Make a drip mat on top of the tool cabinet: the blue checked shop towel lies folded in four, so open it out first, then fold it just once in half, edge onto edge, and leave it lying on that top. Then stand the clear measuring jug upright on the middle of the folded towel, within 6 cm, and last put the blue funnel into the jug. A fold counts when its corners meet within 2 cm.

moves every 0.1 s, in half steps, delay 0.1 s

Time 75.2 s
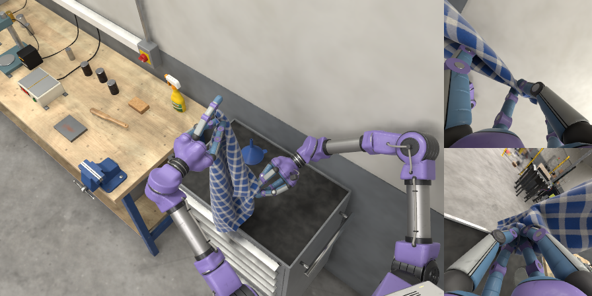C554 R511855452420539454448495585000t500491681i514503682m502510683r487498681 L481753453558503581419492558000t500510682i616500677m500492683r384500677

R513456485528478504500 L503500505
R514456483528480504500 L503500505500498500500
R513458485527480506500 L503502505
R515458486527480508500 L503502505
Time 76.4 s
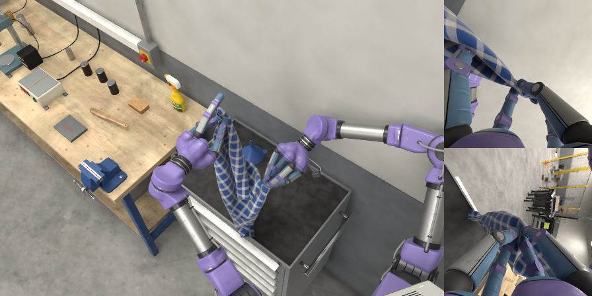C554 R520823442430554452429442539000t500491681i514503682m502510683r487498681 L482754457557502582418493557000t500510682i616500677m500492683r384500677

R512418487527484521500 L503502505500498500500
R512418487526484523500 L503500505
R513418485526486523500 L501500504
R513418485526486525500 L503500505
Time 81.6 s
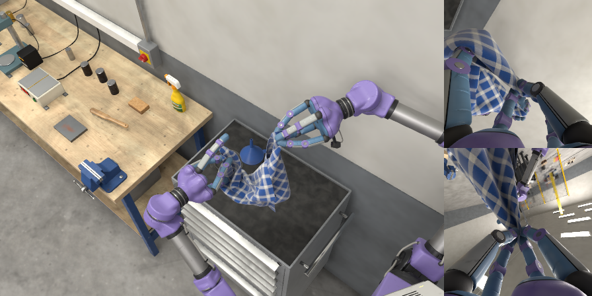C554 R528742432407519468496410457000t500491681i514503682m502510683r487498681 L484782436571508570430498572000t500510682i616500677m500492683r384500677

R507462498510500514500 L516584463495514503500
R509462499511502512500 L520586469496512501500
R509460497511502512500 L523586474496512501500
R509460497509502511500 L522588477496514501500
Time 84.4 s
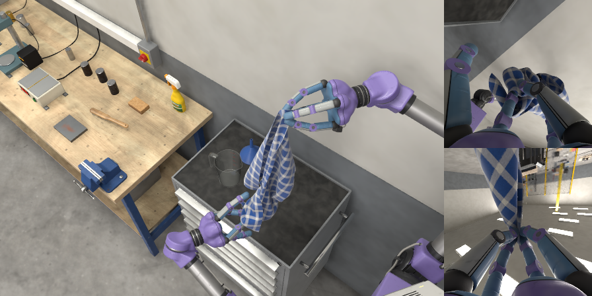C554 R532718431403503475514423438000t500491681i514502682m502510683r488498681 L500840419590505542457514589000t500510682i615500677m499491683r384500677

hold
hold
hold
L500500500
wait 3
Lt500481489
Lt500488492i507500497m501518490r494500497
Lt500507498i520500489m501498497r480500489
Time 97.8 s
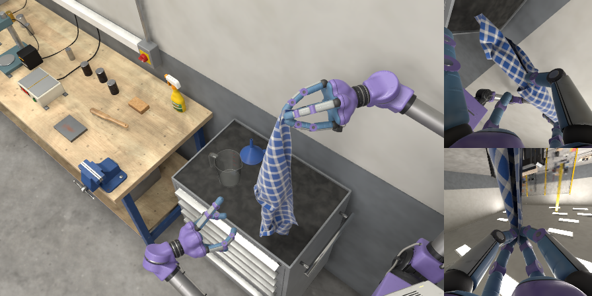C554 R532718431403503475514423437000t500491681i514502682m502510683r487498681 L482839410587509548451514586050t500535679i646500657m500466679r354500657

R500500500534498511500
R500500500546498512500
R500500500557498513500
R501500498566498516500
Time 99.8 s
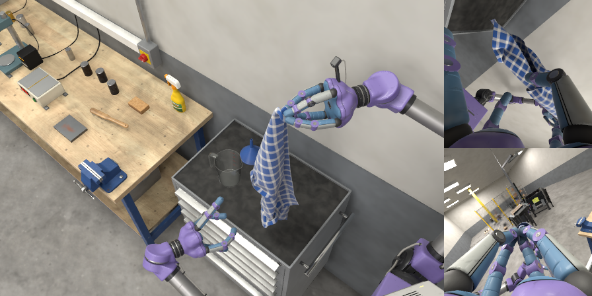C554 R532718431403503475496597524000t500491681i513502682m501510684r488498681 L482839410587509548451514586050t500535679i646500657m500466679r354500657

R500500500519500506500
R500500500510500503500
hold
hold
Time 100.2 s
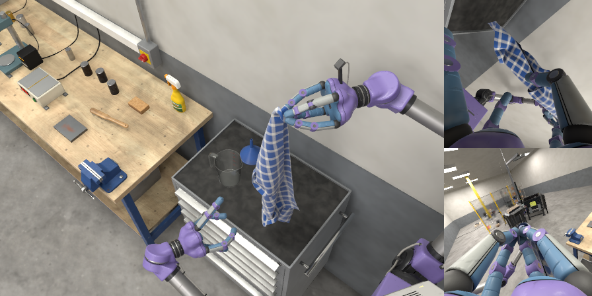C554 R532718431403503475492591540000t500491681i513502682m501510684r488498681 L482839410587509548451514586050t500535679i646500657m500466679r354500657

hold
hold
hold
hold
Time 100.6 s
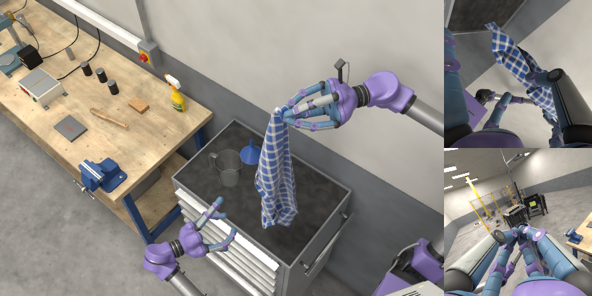C554 R532718431403503475492591540000t500491681i513502682m501510684r488498681 L482839410587509548451514586050t500535679i646500657m500466679r354500657

R500500500502500501500
hold
hold
hold
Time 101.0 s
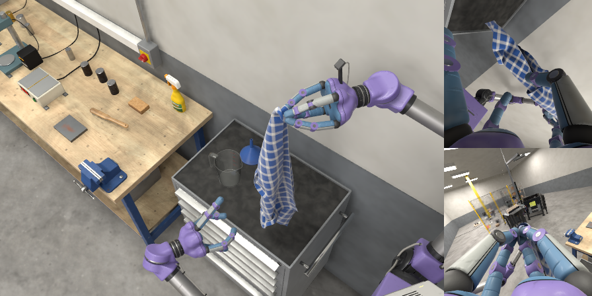C554 R532718431403503475492591541000t500491681i513502682m501510684r488498681 L482839410587509548451514586050t500535679i646500657m500466679r354500657

hold
hold
hold
hold
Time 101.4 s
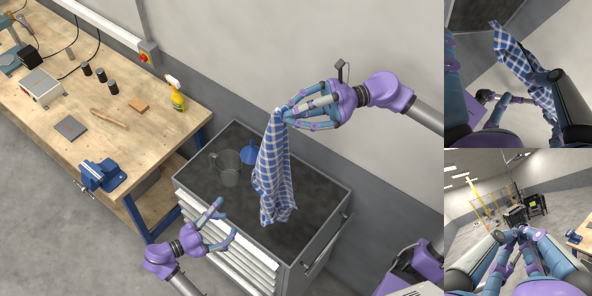C554 R532718431403503475492591541000t500491681i513502682m501510684r488498681 L482839410587509548451514586050t500535679i646500657m500466679r354500657

hold
hold
hold
hold
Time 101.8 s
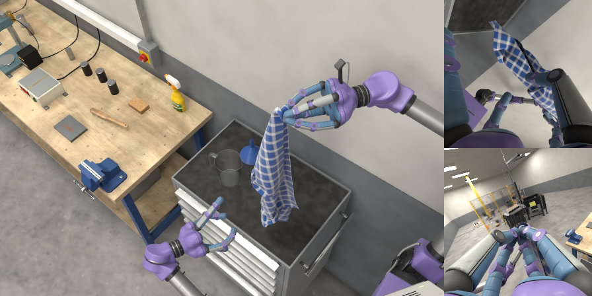C554 R532718431403503475492591541000t500491681i513502682m501510684r488498681 L482839410587509548451514586050t500535679i646500657m500466679r354500657

hold
hold
hold
hold
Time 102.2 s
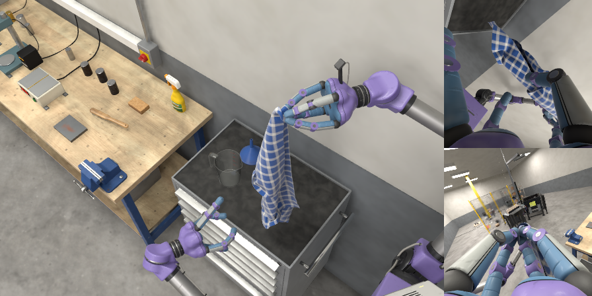C554 R532718431403503475492591541000t500491681i513502682m501510684r488498681 L482839410587509548451514586050t500535679i646500657m500466679r354500657

hold
hold
hold
hold
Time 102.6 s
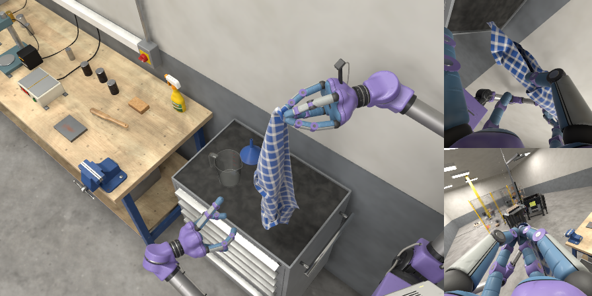C554 R532718431403503475492591541000t500491681i513502682m501510684r488498681 L482839410587509548451514586050t500535679i646500657m500466679r354500657

hold
hold
hold
hold
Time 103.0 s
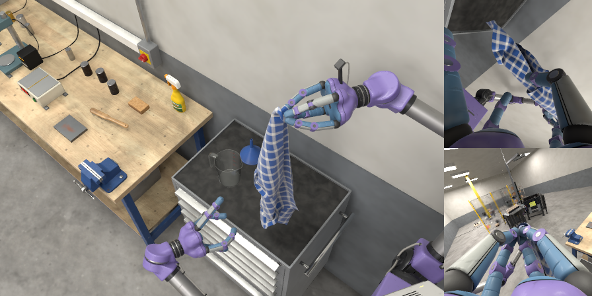C554 R532718431403503475492591541000t500491681i513502682m501510684r488498681 L482839410587509548451514586050t500535679i646500657m500466679r354500657

hold
hold
hold
hold
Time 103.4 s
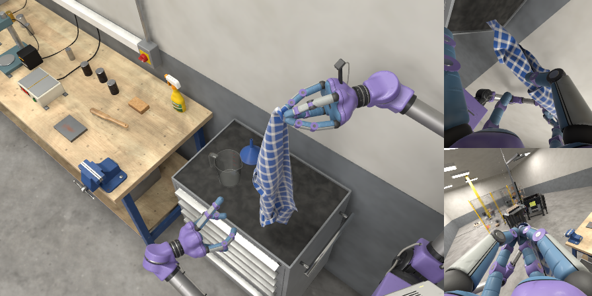C554 R532718431403503475492591541000t500491681i513502682m501510684r488498681 L482839410587509548451514586050t500535679i646500657m500466679r354500657

hold
hold
hold
hold
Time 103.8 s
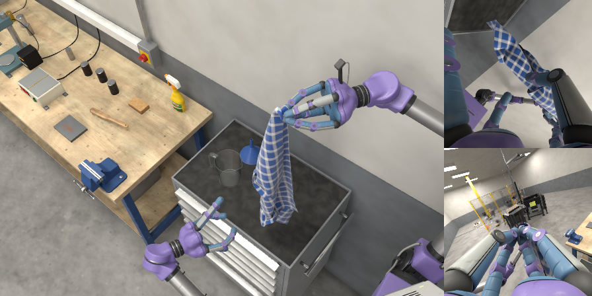C554 R532718431403503475492591541000t500491681i513502682m501510684r488498681 L482839410587509548451514586050t500535679i646500657m500466679r354500657

hold
hold
hold
hold
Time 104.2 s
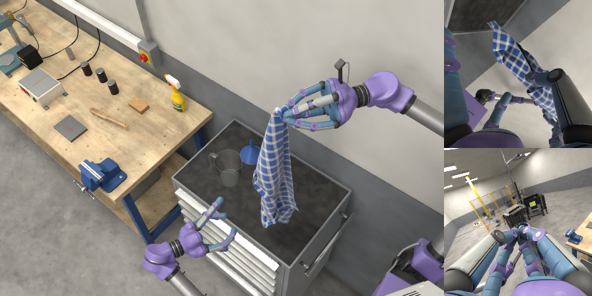C554 R532718431403503475492591541000t500491681i513502682m501510684r488498681 L482839410587509548451514586050t500535679i646500657m500466679r354500657

hold
hold
hold
hold
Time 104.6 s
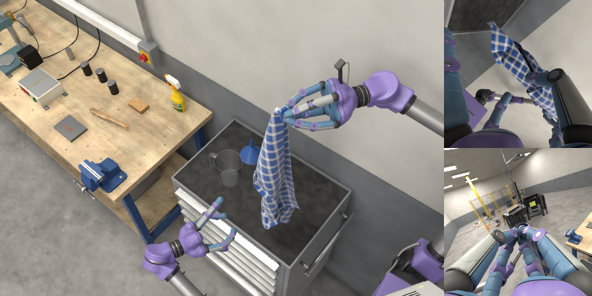C554 R532718431403503475492591541000t500491681i513502682m501510684r488498681 L482839410587509548451514586050t500535679i646500657m500466679r354500657

hold
hold
hold
hold
hold
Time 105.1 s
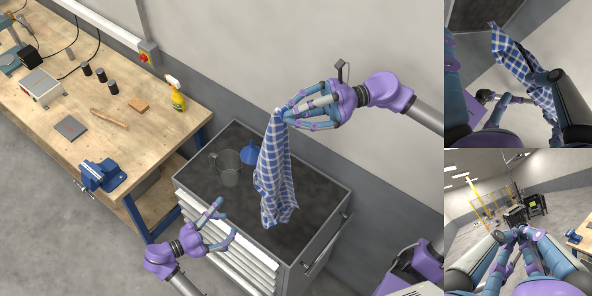C554 R532718431403503475492591541000t500491681i513502682m501510684r488498681 L482839410587509548451514586050t500535679i646500657m500466679r354500657

hold
hold
hold
hold
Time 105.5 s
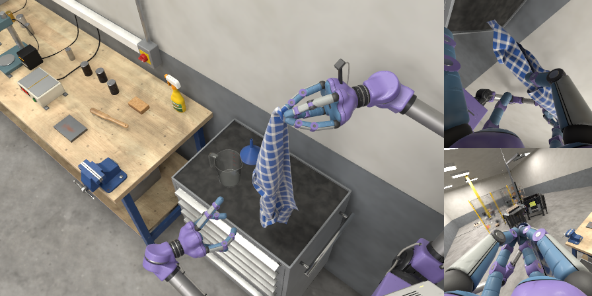C554 R532718431403503475492591541000t500491681i513502682m501510684r488498681 L482839410587509548451514586050t500535679i646500657m500466679r354500657

hold
hold
hold
hold
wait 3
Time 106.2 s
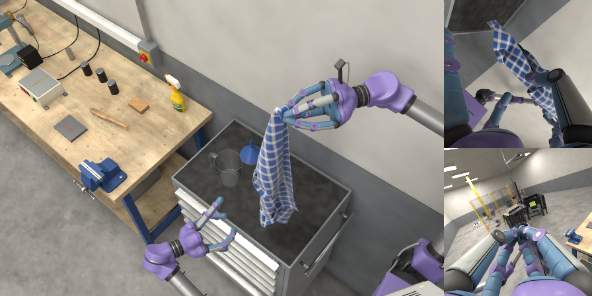C554 R532718431403503475492591541000t500491681i513502682m501510684r488498681 L482839410587509548451514586050t500535679i646500657m500466679r354500657

hold
hold
hold
hold
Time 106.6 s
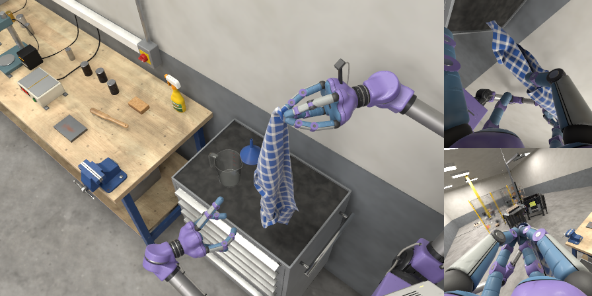C554 R532718431403503475492591541000t500491681i513502682m501510684r488498681 L482839410587509548451514586050t500535679i646500657m500466679r354500657

hold
hold
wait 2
E502491
E509468
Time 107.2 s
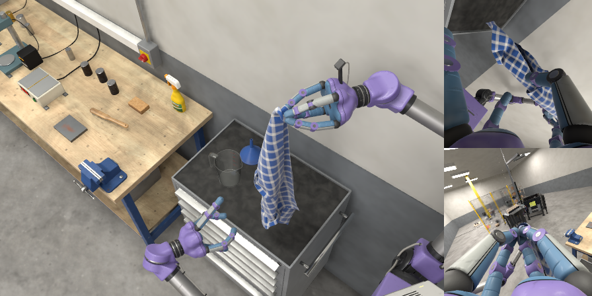C554 R532718431403503475492591541000t500491681i513502682m501510684r488498681 L482839410587509548451514586050t500535679i646500657m500466679r354500657

E517438
E523414
E525408
E520425
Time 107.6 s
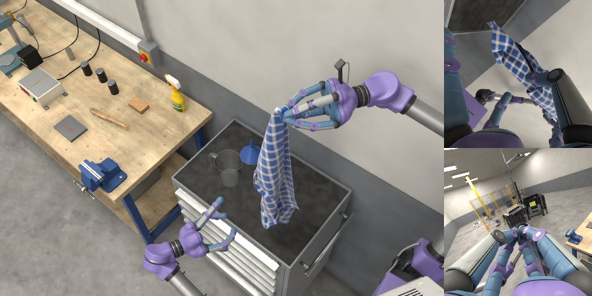C554 R532718431403503475492591541000t500491681i513502682m501510684r488498681 L482839410587509548451514586050t500535679i646500657m500466679r354500657

hold
hold
hold
hold
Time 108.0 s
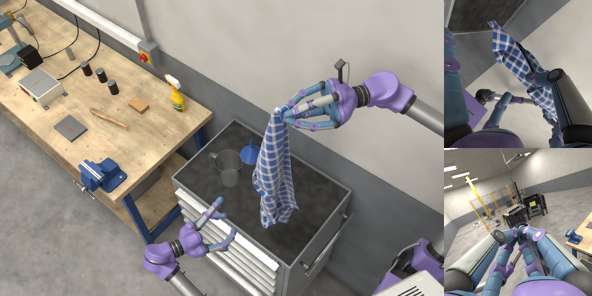C554 R532718431403503475492591541000t500491681i513502682m501510684r488498681 L482839410587509548451514586050t500535679i646500657m500466679r354500657

hold
hold
hold
R498500499492500499500 L500490500t500498499m500502499
R498502499484498497500 L503478499t500495498i498500502m500507498r502500501
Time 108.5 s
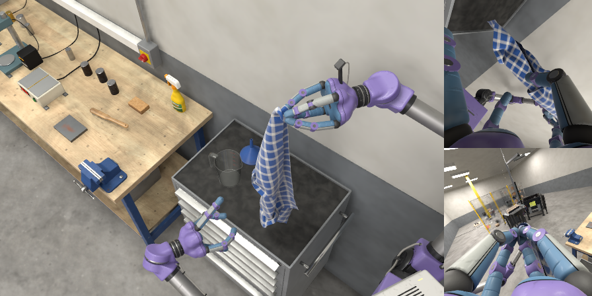C554 R532718431403503475492591540000t500491681i513502682m501510684r488498681 L482839410587509548451514586050t500535679i646500657m500466679r354500657

R496504498475498497500 L503466499501498503500t500495500i500501500m500504500r501500500
R496504500469500497500 L502462501t500497499i499500501m500504498r501500500
R496504500467500496500 L502454501501498503500t500499501i501500499m500500501r498500498
R496504500465498495500 L504448500502498505500t500498499i499500501m500505499r500500501
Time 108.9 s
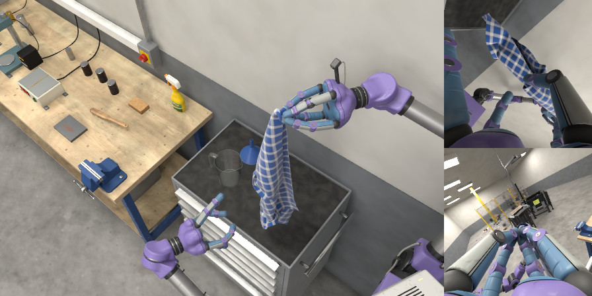C554 R531719431403500474495598521000t500491681i513502682m501510684r488498681 L482832410587510549450513586040t500530678i645500658m500471677r356500658

R496504500463498494500 L505444498502498505500t500500501i501500499m500499502r499500499
R496504500464498492500 L504446500500496504500t500496499i498500501m500505498r502500502
R495504498464498492500 L503444499500496504500t500501501i501500499m500498501r501500500
R494506499464498492500 L504444500502496505500r496500496
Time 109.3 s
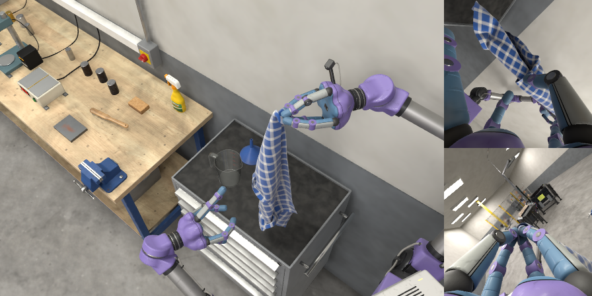C554 R530720431404498473499600495000t500491681i513502682m501510684r487498681 L483820410585513551448511585035t500528678i644500659m500473678r358500661

R496504500466500493500 L504444500r495500496
R496504500467500491500 L503446499501496503500
R496504498467498491500 L503444499502496505500r495500496
R495504498465498491500 L504446500502496505500r498500498
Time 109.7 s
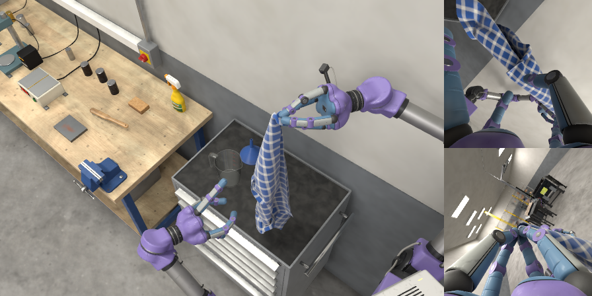C554 R529721430404497473506595469000t500491681i513502682m501510684r488498681 L484809410583516553445508583039t500530679i646500657m500471679r355500659

R496504500464498492500 L504444500501496503500
R496504500466498493500 L504446500501496503500
R496504500467498491500 L504444500501496503500r498500498
R494504499465498491500 L506446501501496503500
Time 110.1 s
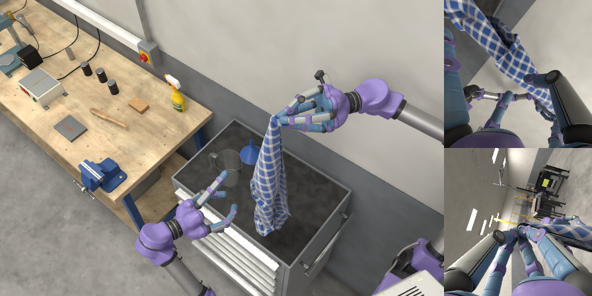C554 R528722430404495472512583446000t500491681i513502682m501510684r488498681 L485797410581518555443506582040t500530679i646500657m500471679r356500659

R495504498465498491500 L506446501501496503500
R494506499465498491500 L508446501501496503500
R496506500467498491500 L508446501501496503500
R496504500467498490500 L509448504
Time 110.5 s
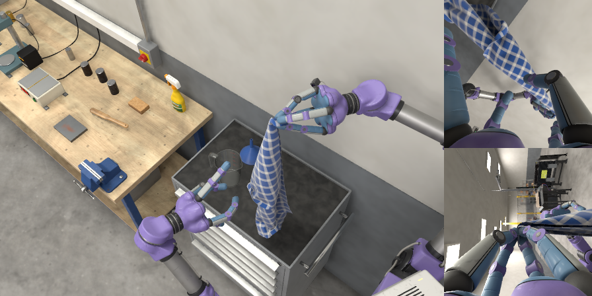C554 R527723430404495472518565427000t500491681i513502682m501510684r488498681 L486786411579519558441505580040t500530679i646500657m500471679r356500659

R496504500467498490500 L509450504500496500500
R494504499467498491500 L510452502500496500500
R494506499467496491500 L510452502502496501500
R496504500465496491500 L512450503
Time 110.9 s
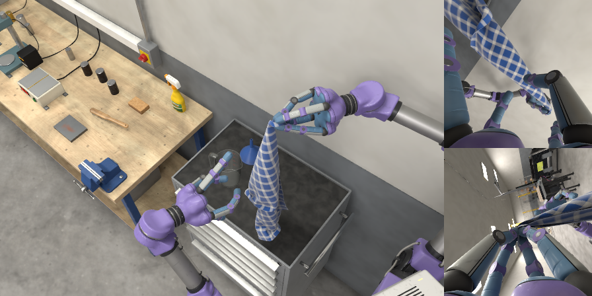C554 R526724430404495471523544413000t500491681i513502682m501510684r487498681 L488775411578520559439504579040t500530679i646500657m500471679r356500659

R496504500465496491500 L512452503500498500500
R496504498465496491500 L512452503499496502500
R495504498467496491500 L514452504
R494504499467496491500 L513452506500496500500
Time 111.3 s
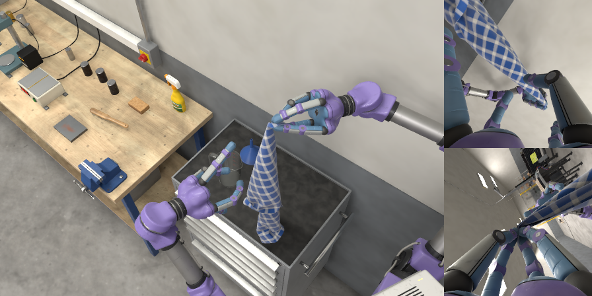C554 R525724430405494470528522406000t500491681i513502682m501510684r488498681 L490766412577521561437504578040t500530679i646500657m500471679r356500659

R494506499467496491500 L513452506502496501500
R496506500467496491500 L514452504502496501500
R496506500467496491500 L514452504502496501500
R496504500467496491500 L514452504502496501500
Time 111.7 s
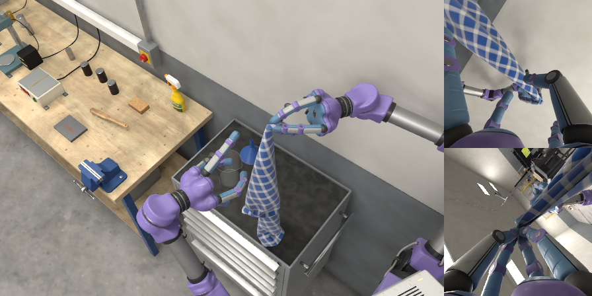C554 R524726430405493469532493405000t500491681i513502682m501510684r488498681 L493754413575521563436503576040t500530679i646500657m500471679r356500659

R494504499467496491500 L512452503502496501500
R495506498469494490500 L514452504502494501500
R495506498469494490500 L513452506502494501500
R496504500470494493500 L514452504502494501500
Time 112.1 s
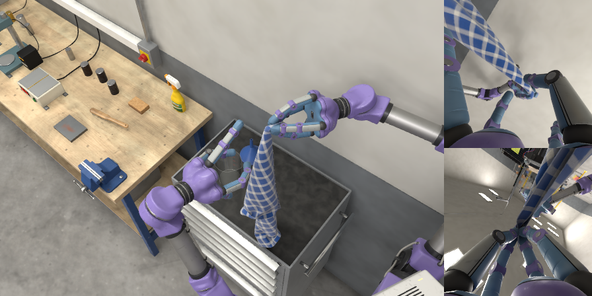C554 R523727429406492467534469411000t500491681i513502682m501510684r488498681 L496744414573521565433502574040t500530679i646500657m500471679r356500659

R496504500470496493500 L514452504504494502500
R496506500470496493500 L514454504504494502500
R494506499473496492500 L511460505504494502500
R496504500476494494500 L510466502
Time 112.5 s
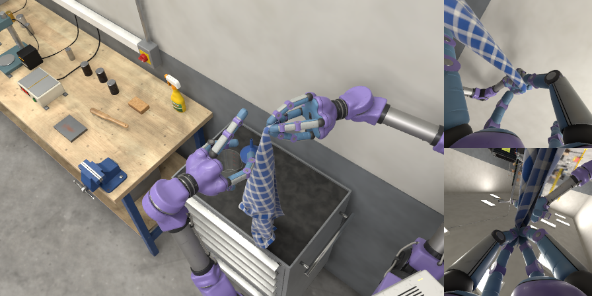C554 R522728429406490466534448422000t500491681i513502682m501510684r488498681 L499734415570521568430499572040t500530679i646500657m500471679r356500659

R496502498484496497500 L506476501502496501500
R498502499488498497500 L504482502502496501500
L504490502
hold
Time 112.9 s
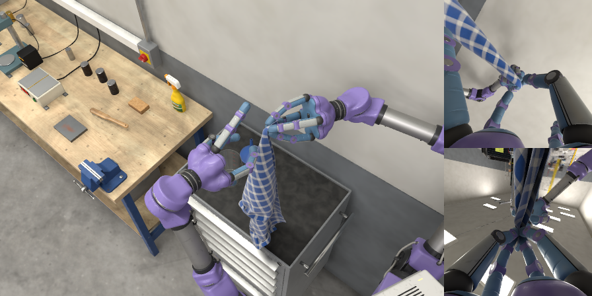C554 R521728429407489465534438429000t500491681i513502682m501510684r488498681 L500729416568521570429498570040t500530679i646500657m500471679r356500659

hold
hold
hold
hold
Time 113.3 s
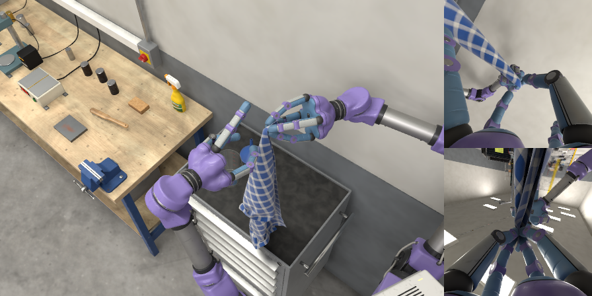C554 R521728429407489465534438429000t500491681i513502682m501510684r488498681 L500729416568521570429498570040t500530679i646500657m500471679r356500659

hold
hold
hold
hold
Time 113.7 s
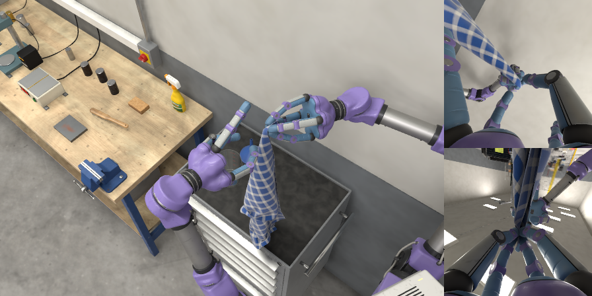C554 R521728429407489465534438429000t500491681i513502682m501510684r488498681 L500729416568520570429498570040t500530679i646500657m500471679r356500659

hold
hold
hold
hold
